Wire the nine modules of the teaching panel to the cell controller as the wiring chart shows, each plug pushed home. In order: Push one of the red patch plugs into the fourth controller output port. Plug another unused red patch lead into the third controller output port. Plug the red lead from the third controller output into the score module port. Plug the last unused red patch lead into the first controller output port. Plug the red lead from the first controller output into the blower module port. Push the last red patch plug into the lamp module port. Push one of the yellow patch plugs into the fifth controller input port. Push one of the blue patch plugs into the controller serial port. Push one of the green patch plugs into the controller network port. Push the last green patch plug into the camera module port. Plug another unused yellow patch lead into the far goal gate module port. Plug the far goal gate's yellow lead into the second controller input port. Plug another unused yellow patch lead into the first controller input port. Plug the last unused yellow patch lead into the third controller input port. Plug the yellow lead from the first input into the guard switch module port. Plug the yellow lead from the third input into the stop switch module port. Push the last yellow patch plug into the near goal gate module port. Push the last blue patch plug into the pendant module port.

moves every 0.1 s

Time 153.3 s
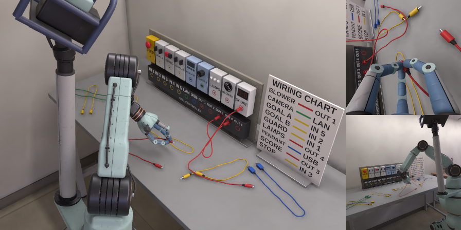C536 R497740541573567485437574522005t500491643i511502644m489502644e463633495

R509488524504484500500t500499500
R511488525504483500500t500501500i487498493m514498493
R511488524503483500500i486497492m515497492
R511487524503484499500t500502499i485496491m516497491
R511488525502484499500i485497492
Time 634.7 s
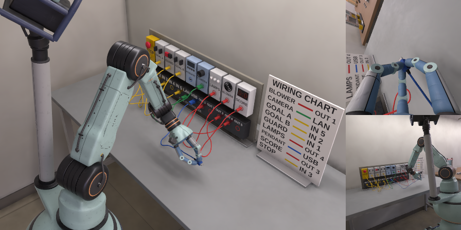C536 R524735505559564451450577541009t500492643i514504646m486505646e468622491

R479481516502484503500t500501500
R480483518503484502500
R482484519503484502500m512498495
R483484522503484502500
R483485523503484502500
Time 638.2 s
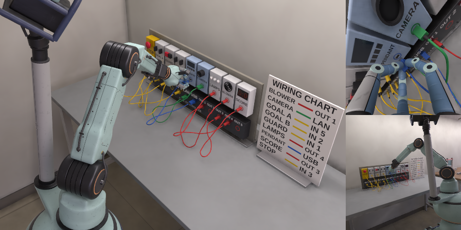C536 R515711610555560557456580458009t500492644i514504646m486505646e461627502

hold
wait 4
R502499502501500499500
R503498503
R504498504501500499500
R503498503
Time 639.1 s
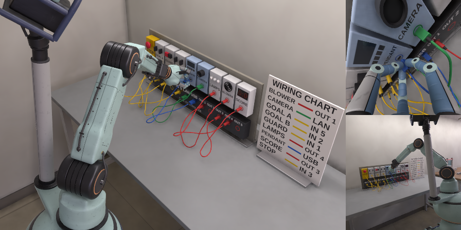C536 R516710611556559558457581459009t500492644i514504646m486505646e461628503

R502498502
hold
hold
R500500500m511498495
hold
hold
Rm512498495
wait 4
R500501501
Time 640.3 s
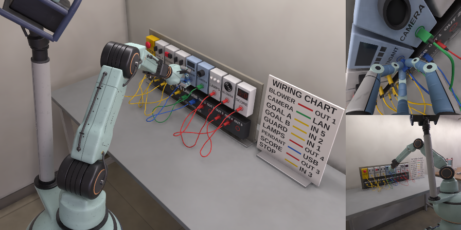C536 R516710611556559558458581459009t500492644i514505646m486505646e462628503

R500502502
R500502502
R500502502
R502501502t500501499i489497495m511497495
R503500503
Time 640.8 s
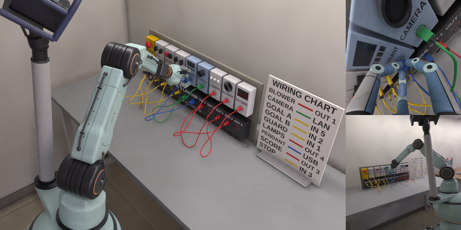C536 R517711612556559558457581460009t500493643i514505646m486505646e462629504

hold
hold
hold
hold
hold
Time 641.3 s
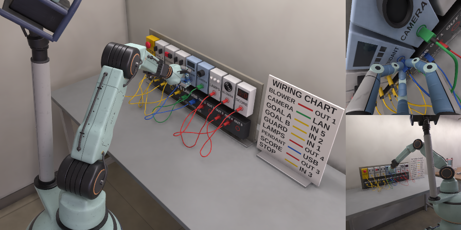C536 R517711612556559558457581459009t500493643i514505646m486505646e462629504

hold
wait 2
R502501502
R503500502t500502499i485495493m515495493
R503500502t500503499i485494492m515495492
R503501502m516495492
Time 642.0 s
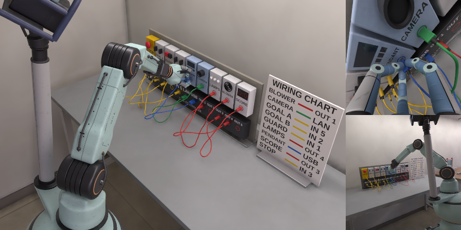C536 R517710613556559558457581459008t500493643i514504646m486505645e462630504

Ri484494492
R503501503i484495492
hold
R503501502
hold
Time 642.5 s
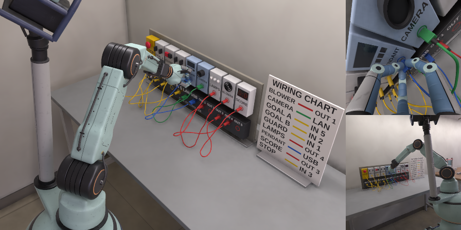C536 R517710613556559558457581459007t500494643i514504646m486505645e462630504

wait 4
Rt500501499
hold
Ri484496492
R503501503
hold
R504501503
Rm516496492
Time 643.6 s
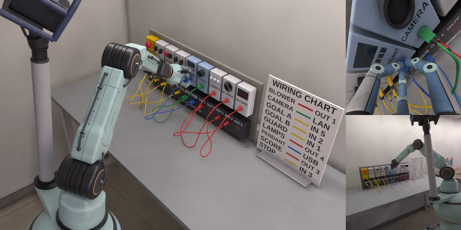C536 R517710613556559558457581459008t500494642i514505645m486505645e462630504

R504501504
hold
R504501503i484495492
hold
hold
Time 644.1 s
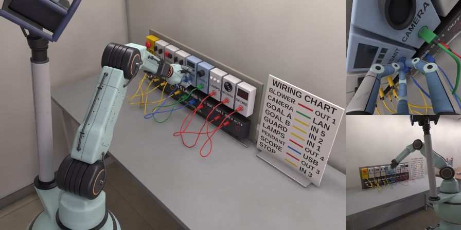C536 R518710613556559558457581459008t500494642i514505645m486505645e462630504

hold
hold
hold
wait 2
R502501501
R500501500t500500501i488496494m513496494
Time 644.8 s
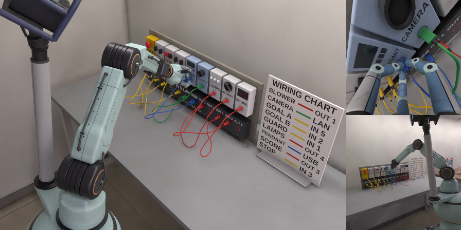C536 R517710613556559558457581459008t500494642i514505645m486505645e462630504

R500501500t500501500i496499498m504499498
R500501499501501499500t500499500i501501500m499501500
R498503498504502495500t500498499i501502500m498501500
R496504497506502491500t500500499i499501500m501500500
R494504496508503490500t500498500i501501500m499501500
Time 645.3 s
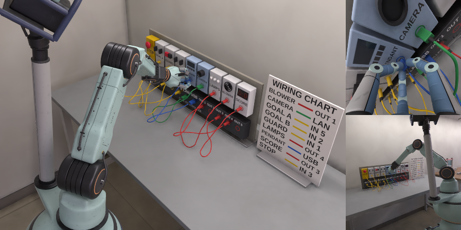C536 R517711612563550560464587466011t500492642i516506646m484506646e461630505

R493504495509503490500t500491501i505504500m495504500
R493504495509502490500t500487503i506506500m494506500
R494504495509503490500t500488503m496505500
R494504496509503490500t500493503i501503501m499503501
R494504497508503491500
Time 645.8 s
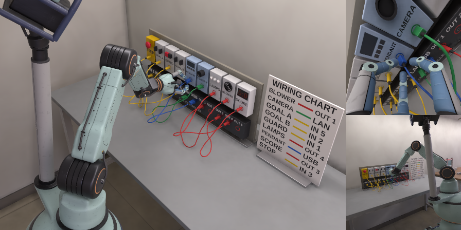C536 R513713609573527563479596483030t500478646i521512646m480512646e459633509

R496503498505502494500t500498501
hold
hold
hold
hold
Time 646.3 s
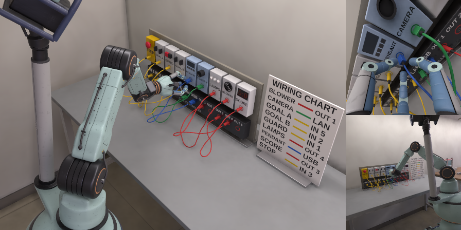C536 R513713609574522563483597486030t500477647i520511647m480512647e458635511

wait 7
R501499500t500505500i491495500m509495500
R502499501i496498500m504498500
Rt500505500i495497500m505497500
Rt500505500i495497500m505497500
Rt500505500
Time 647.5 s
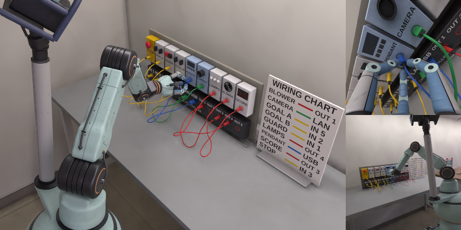C536 R513713609575522563483597486017t500483647i514508647m486508647e459635511

Rt500505500i495497500m505497500
Rt500505500i495497500m505497500
Rt500505500i495497500m505497500
Rt500505500i494497499m505497499
Rt500505500i499500499m501499499
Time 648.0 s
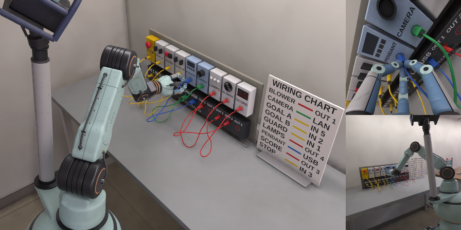C536 R513713609574523563483597486004t500490647i509505648m491505648e459635511

Rt500501499i496498498m503498498
Rt500510494i484491490m516491490
Rt500519488i473484481m527485481
Rt500525484i467481472m533482472
R502500501t500524484
